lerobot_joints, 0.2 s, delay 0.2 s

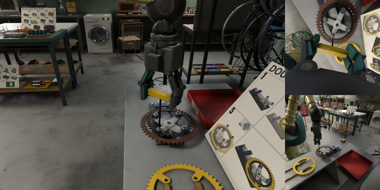R joints 157 -12 -52 121 29 -58 118, 478 -521 1059, -1 -1 -100, -6 -100 1, 79. Torso joints 505. Base. Camera 75 -714 1312, 74 47 -48, 53 -85 0
{"j1.pos": 157.4, "j2.pos": -12.0, "j3.pos": -52.1, "j4.pos": 120.7, "j5.pos": 29.2, "j6.pos": -57.6, "j7.pos": 118.4, "grip.pos": 70, "t1.pos": 505.0, "forward.pos": 0.0, "left.pos": 0.0, "turn_left.pos": 0.0}

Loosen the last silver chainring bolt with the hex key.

{"j1.pos": 167.0, "j2.pos": -2.5, "j3.pos": -42.3, "j4.pos": 120.3, "j5.pos": 13.0, "j6.pos": -52.5, "j7.pos": 83.8, "grip.pos": 62, "t1.pos": 504.9, "forward.pos": 0.0, "left.pos": 0.0, "turn_left.pos": 0.0}
